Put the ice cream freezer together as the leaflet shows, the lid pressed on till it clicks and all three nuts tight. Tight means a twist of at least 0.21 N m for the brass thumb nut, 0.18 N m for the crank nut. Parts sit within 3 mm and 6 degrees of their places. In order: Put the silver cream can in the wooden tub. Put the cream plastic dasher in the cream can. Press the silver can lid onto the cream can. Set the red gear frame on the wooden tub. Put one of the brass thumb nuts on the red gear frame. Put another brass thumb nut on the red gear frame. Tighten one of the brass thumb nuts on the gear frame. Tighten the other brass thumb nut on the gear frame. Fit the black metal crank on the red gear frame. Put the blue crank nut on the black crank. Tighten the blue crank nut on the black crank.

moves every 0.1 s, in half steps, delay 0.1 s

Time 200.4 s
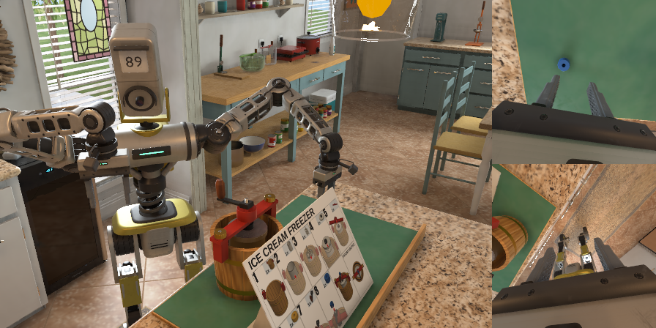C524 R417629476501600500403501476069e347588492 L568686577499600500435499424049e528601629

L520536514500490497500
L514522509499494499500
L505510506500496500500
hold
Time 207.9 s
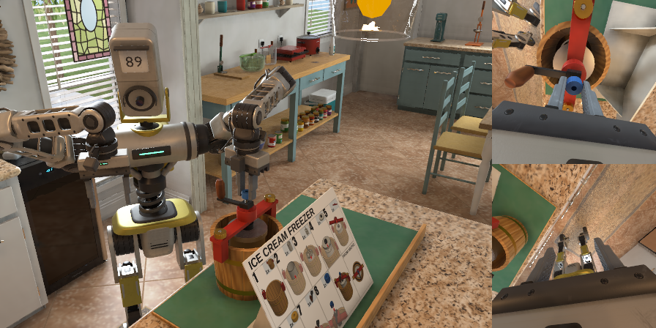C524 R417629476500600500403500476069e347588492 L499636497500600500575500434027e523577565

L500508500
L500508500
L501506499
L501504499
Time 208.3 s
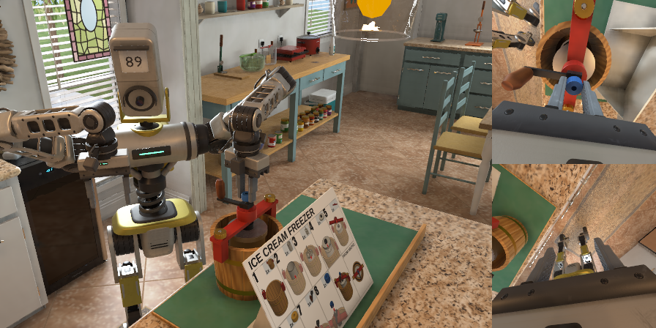C524 R417629476500600500403500476069e347588492 L499638497500600500575500434027e523578565

L501504499
hold
hold
hold
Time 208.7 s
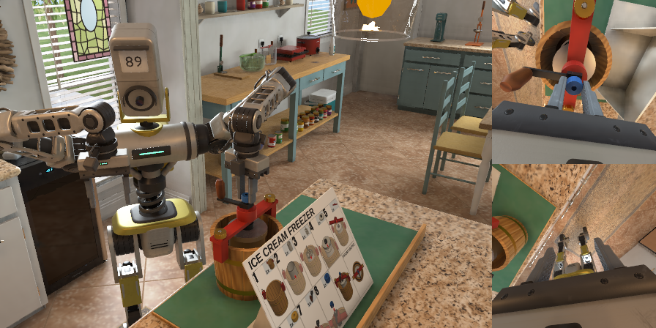C524 R417629476500600500403500476069e347588492 L499638497500600500575500434027e523578565

L503502500
L501504501
L503506500
L503506500
L501508499
L501510499
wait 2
L503508500500500500504
L500504500500506500500
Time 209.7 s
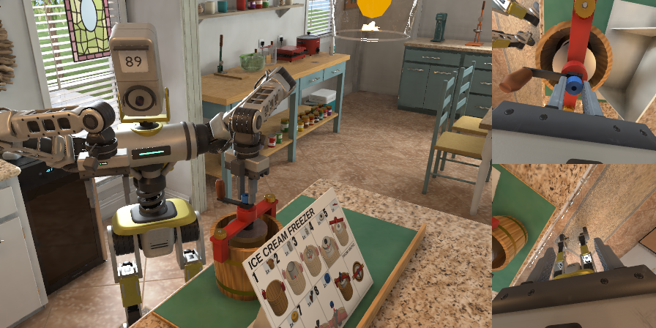C524 R416629476501600500403500476069e347588492 L499639497500600500575500434027e523578565

L500504500500540500500
L500504500500576500500e527534492
L500504500500592500500e533542489
L500504500500594500500
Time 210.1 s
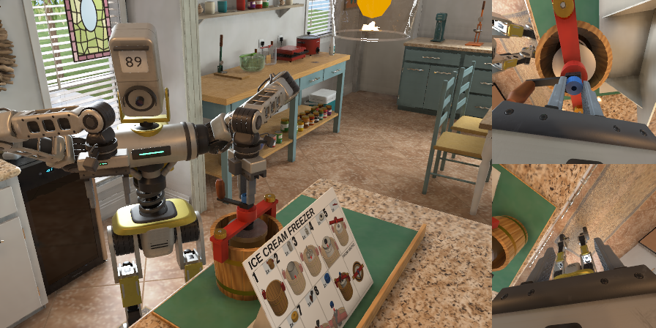C524 R417629476500600500403500476069e347588492 L499639497500600500546500411027e526581564

L500504500500594500500e516522494
L500504500500596500500
L500504500500596500500
L500504500500596500500e512522495
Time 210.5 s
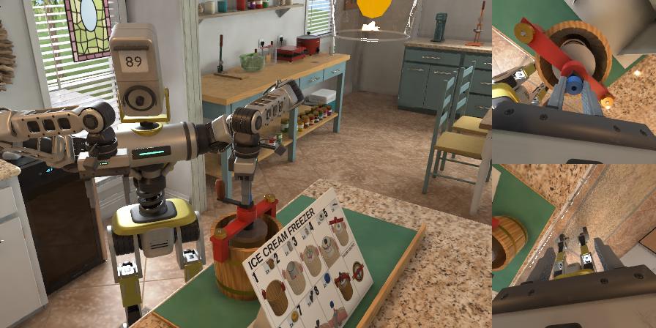C524 R417629476500600500403500476069e347588492 L498639497500600500487500401027e529586563

L500504500500596500500
L500502500500594500500
L500502500500594500500
L500502500500596500500
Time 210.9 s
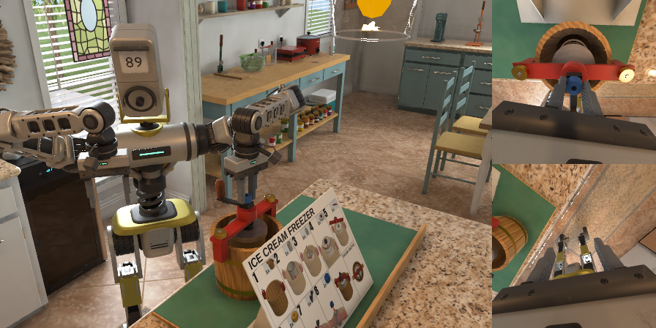C524 R417629476500600500403500476069e347588492 L498639497500600500426500433027e531590561

L500502500500596500500
L500502500500594500500e509518492
L500502500500594500500
L500502500500594500500
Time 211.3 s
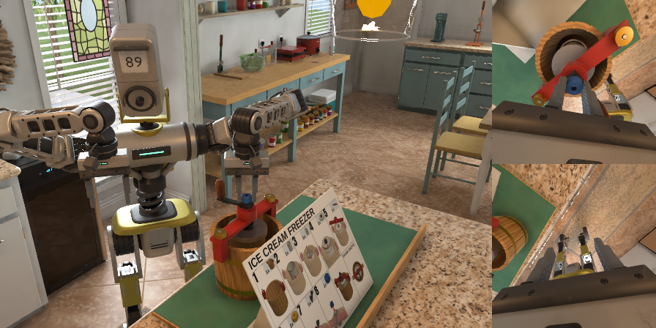C524 R417629476500600500403500476069e347588492 L498639497500600500400500498027e532592560

L500502500500594500500e497494503
L500502500500594500500
L500502500500594500500
L500502500500594500500e500498500
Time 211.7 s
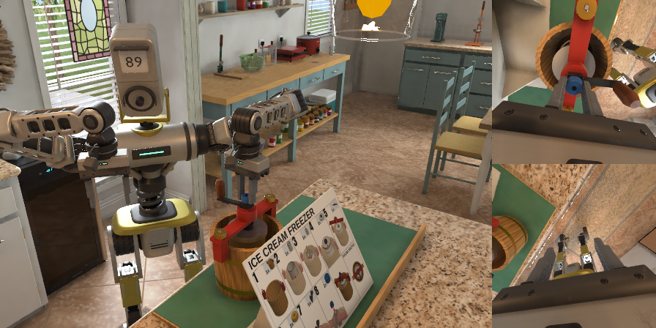C524 R417629476500600500403500476069e347588492 L498639497500600500429500570027e532592560

L500502500500594500500
L500502500500594500500
L500502500500594500500e499500501
L500502500500594500500
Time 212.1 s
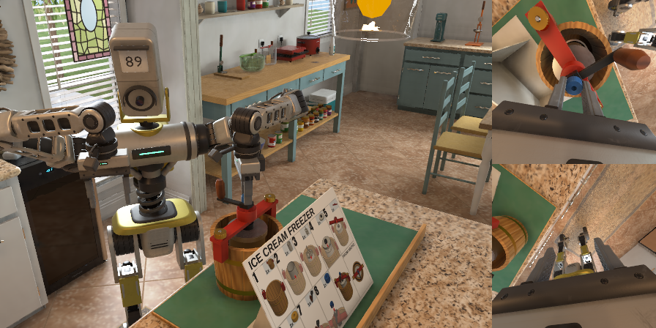C524 R417629476500600500403500476069e347588492 L499639497500600500483500599027e533593560

L500502500500594500500e500498500
L500502500500594500500
L500502500500592500500
L500502500500592500500e499500501
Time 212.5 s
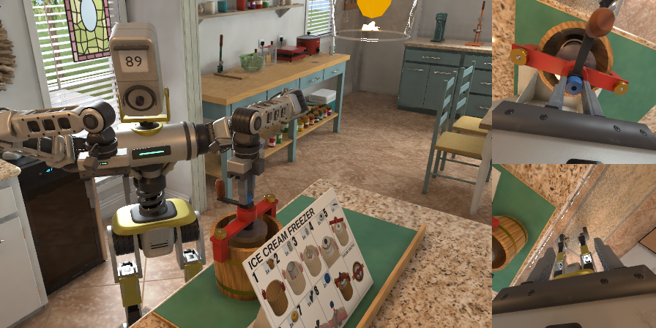C524 R417629476500600500403500476069e347588492 L499639497500600500558500581027e533593560

L500502500500594500500
L500502500500594500500
L500502500500594500500
L500502500500588500500
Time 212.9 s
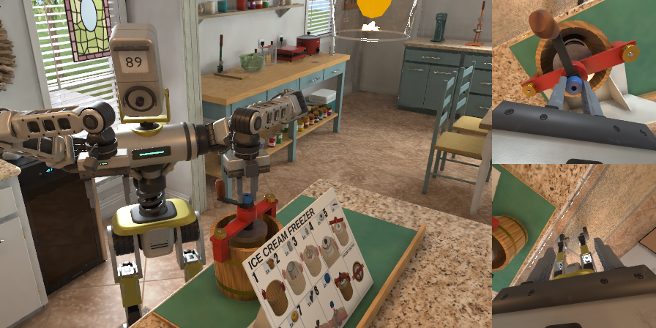C524 R417629476500600500403500476069e347588492 L499639497500600500597500524027e533593560

L500502500500556500500
hold
hold
hold
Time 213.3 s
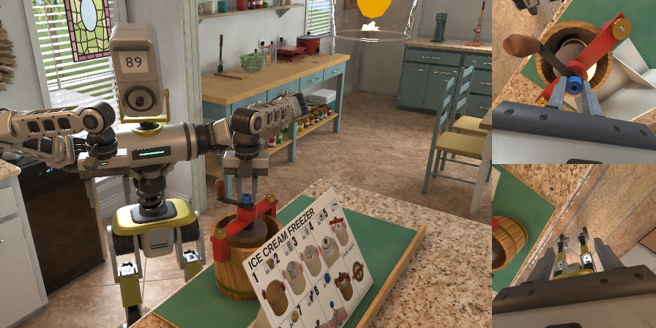C524 R417629476500600500403500476069e347588492 L499639497500600500600500491027e533595560

L500502500500500500517
hold
hold
hold
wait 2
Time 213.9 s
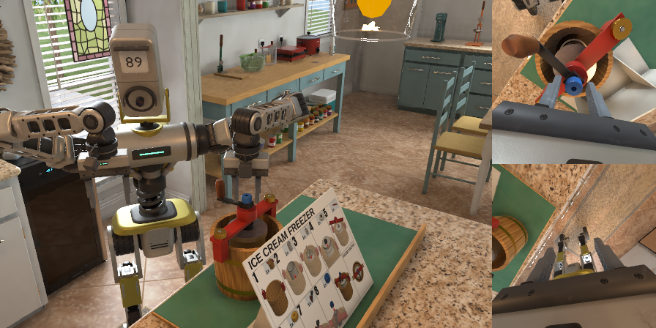C524 R417629476500600500403500476069e347588492 L499639497500600500600500491044e533595560

L501500499500476500500
L501500499500436500500
L500500500500410500500e494488502
L499500501500402500500
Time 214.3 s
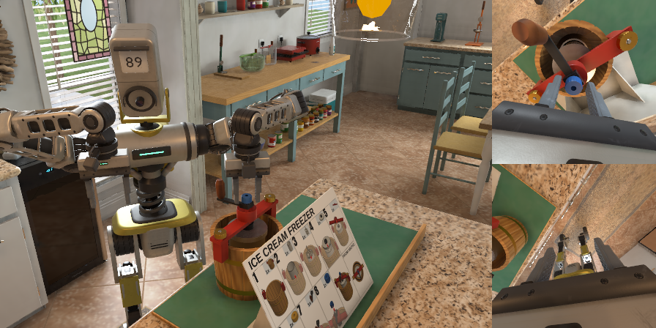C524 R417629476500600500403500476069e347588492 L499639497500600500598500522044e533593560

L499500501500400500500
L500498500500400500500e494484505
L500500500500400500500
L500502500500400500500
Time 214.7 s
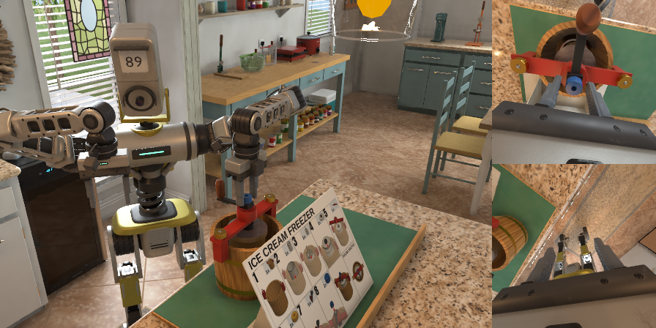C524 R417629476500600500403500476069e347588492 L499639497500600500557500583044e531590561

L500500500500400500500
L500500500500400500500e491486505
L500500500500400500500
L500500500500400500500
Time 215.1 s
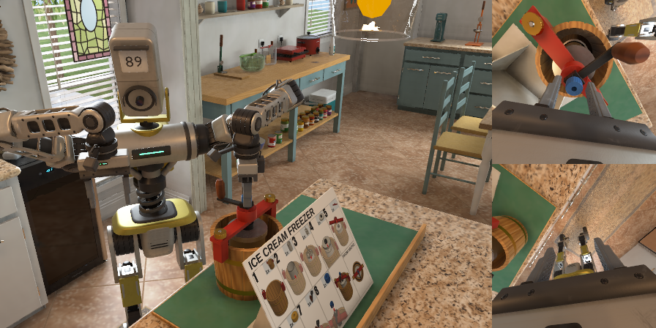C524 R417629476500600500403500476069e347588492 L499639497500600501485499599044e529586562

L500498500500400500500e496494504
L500500500500400500500e501502501
L501502499500400500500e504504499
L500500500500400500500e501500501
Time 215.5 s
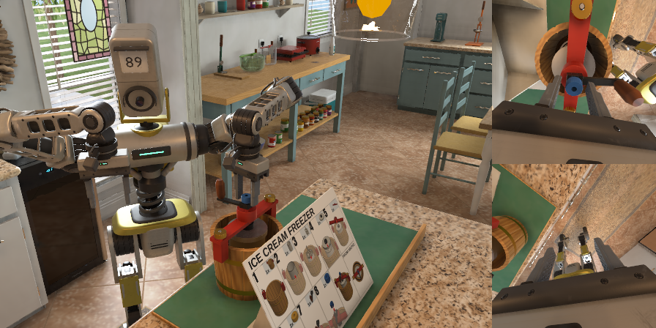C524 R417629476500600500403500476069e347588492 L498639497500600501427499569044e528584563

L499500501500400500500e499498501
L500500500500400500500e499500501
L500500500500400500500e500500500
L500500500500400500500e501500501
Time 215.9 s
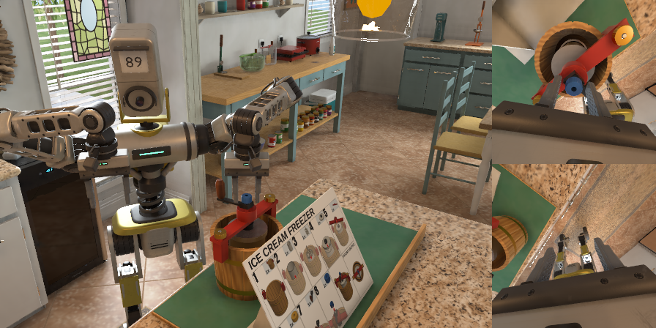C524 R417629476500600500403500476069e347588492 L498639497499600500400499491044e528584563

L500500500499400499500e499496501
L500500500500400500500e500500500
L500500500500400500500e497498500
L500500500500400500500e501502499
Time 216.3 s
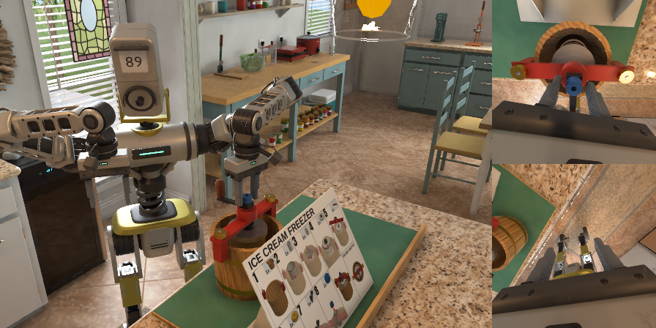C524 R417629476500600500403500476069e347588492 L498639497499600500434499425044e528584563

L500500500500400500500e499500499
L500500500500400500500e501504499
L500500500500400500500
L500500500500400500500e491486502
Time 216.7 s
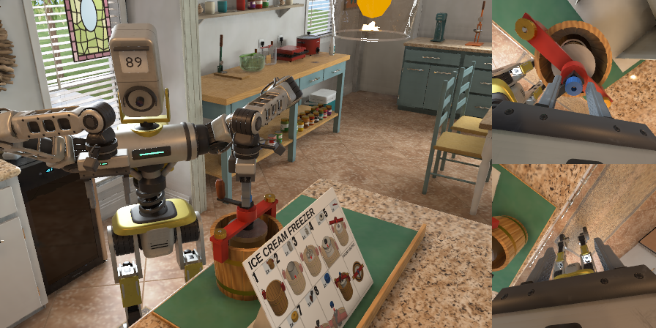C524 R417629476500600500403500476069e347588492 L499639497500600499503499400044e528584563

L500500500500400500500
L500500500500400500500
L500500500500424500500e487484503
L500500500500464500500
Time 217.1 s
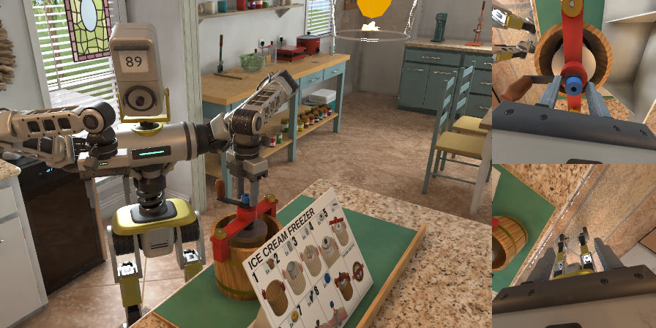C524 R417629476500600500403500476069e347588492 L499639497501600500569499428044e525580564

hold
hold
L500498500500500500495
hold
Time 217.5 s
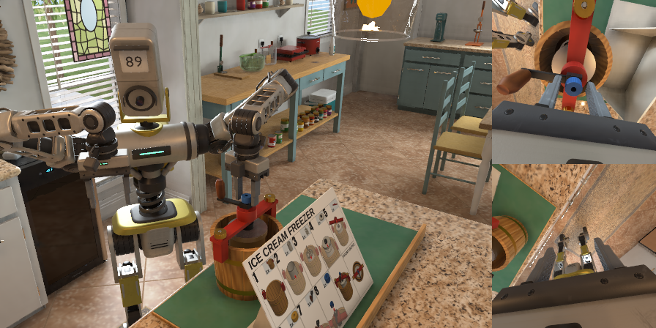C524 R417629476500600500403500476069e347588492 L499640497501600500575499434044e524579564

L500500500500500500495
hold
L500500500500500500495
hold
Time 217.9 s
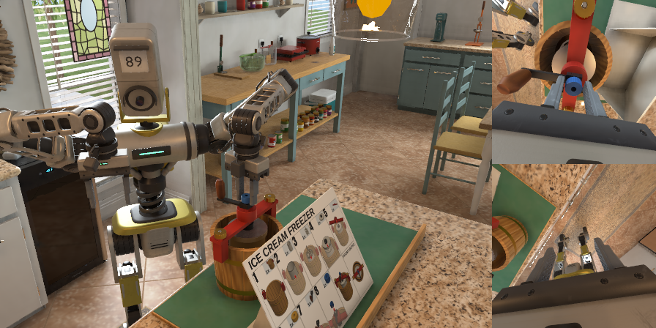C524 R417629476500600500403500476069e347588492 L499639497500600500576499434029e524579564

L500500500500500500495
hold
L501500499500500500495
hold
L500500500500522500495
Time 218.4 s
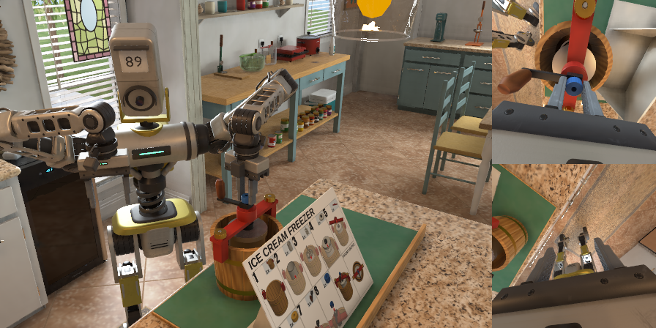C524 R417629476500600500403500476069e347588492 L499639497500600500576500434027e524579564

L500500500500560500500
L500500500500584500500e516522494
L500500500500592500500
L500500500500594500504
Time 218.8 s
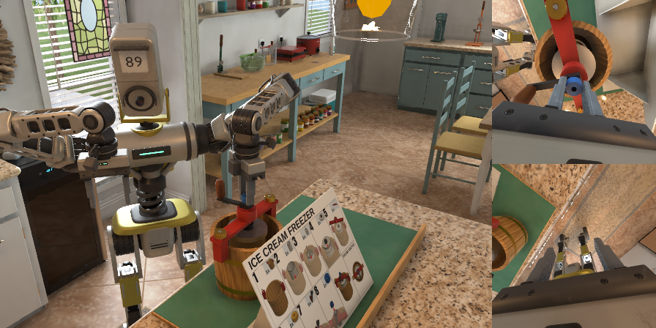C524 R417629476500600500403500476069e347588492 L499639497500600500538500408027e526582564

L500500500500594500500e513520494
L500500500500594500500
L500500500500594500500
L500498500500594500500e512520492
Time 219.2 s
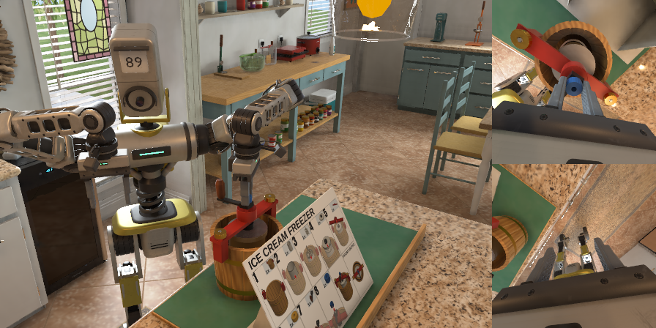C524 R417629476500600500403500476069e347588492 L499639497500600500469500405027e529586563

L500498500500594500500
L500498500500594500500
L499498501500592500500e509518492
L500498500500592500500
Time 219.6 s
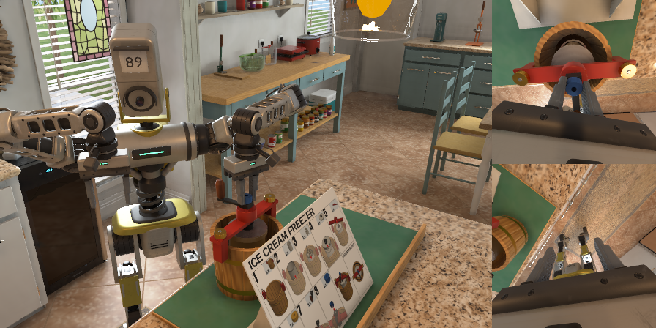C524 R417629476500600500403500476069e347588492 L498639497500600500415500448027e531589562

L500498500500594500500
L500498500500594500500
L500500500500594500500
L500498500500594500500
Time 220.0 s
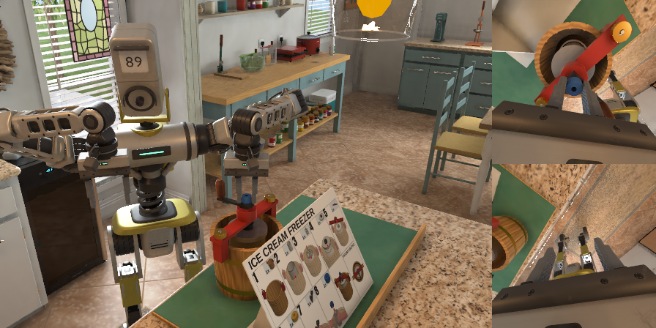C524 R417629476500600500403500476069e347588492 L498639497500600500401500516027e533592560

L500498500500594500500e499498499
L500498500500594500500
L500498500500594500500
L500498500500594500500e497498500
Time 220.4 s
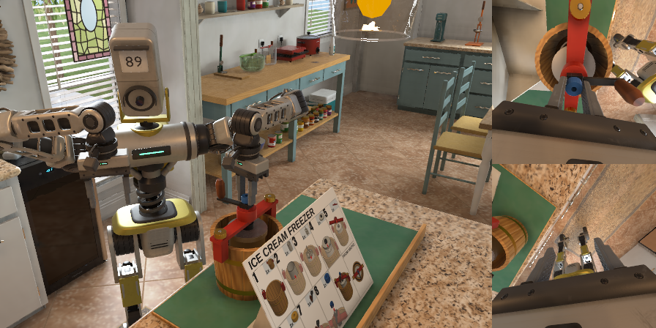C524 R417629476500600500403500476069e347588492 L498640497500600500435500576027e533593560

L501498499500594500500e494490502
L501498499500594500500
L503498500500594500500
L501498501500594500500e500498500
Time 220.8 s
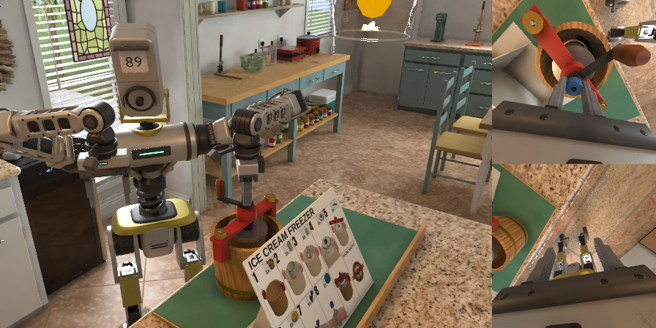C524 R417629476501600500403500476069e347588492 L498640497500600500491500600027e532593560

L500498500500594500500
L500498500500594500500e499496501
L501498499500594500500
L501498499500594500500
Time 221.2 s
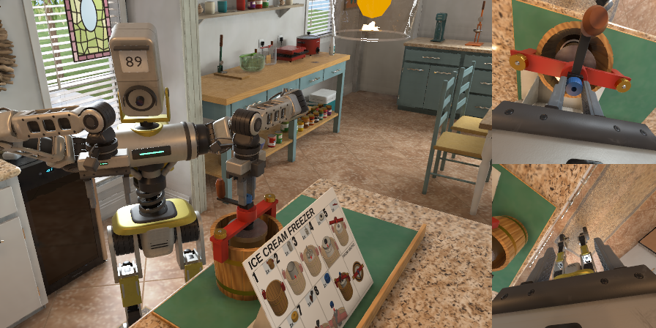C524 R417629476500600500403500476069e347588492 L499640497500600500565500576027e533593560

L500498500500594500500e499498501
L500498500500594500500
L501498499500594500500
L501496499500572500500
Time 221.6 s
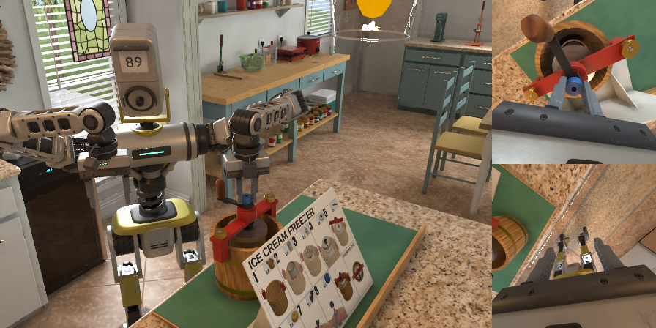C524 R417629476500600500403500476069e347588492 L499640497500600500599500515027e533593560

L501496499500534500500
hold
hold
L501496499500500500517
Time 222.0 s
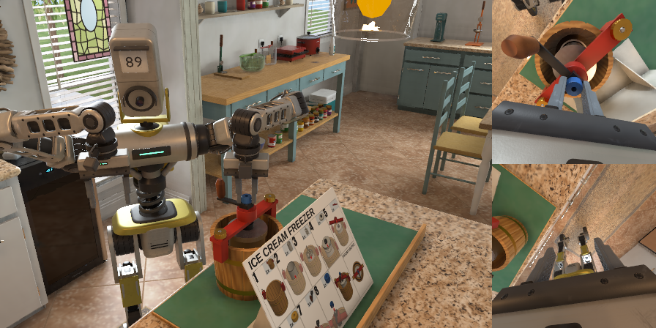C524 R417629476500600500403500476069e347588492 L499640497500600500600500491027e533594560

hold
hold
L497502500
hold
